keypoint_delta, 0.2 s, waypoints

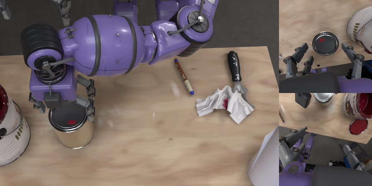R -245 623 563, 0 100 0, -100 0 -4, 128. L -185 762 388, 0 100 0, -100 0 -4, 109. Camera 1776, 0 87 49, 100 0 0

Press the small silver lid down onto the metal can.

L500500500540500501460500498
